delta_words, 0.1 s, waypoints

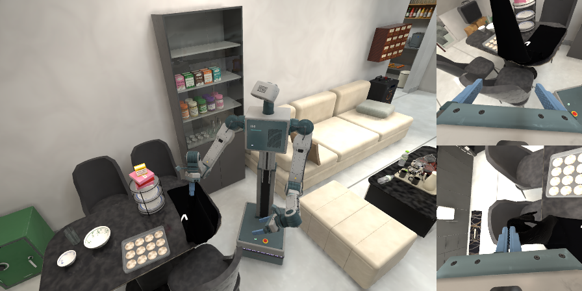R -224 916 910, -10 82 -57, -54 44 72, 3. L 140 1063 775, -79 56 23, 45 29 85, 110. Camera 2162, -4 55 83, 100 8 0

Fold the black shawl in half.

R up 1 tipaway 0 close 2 L right 0 tipaway 0
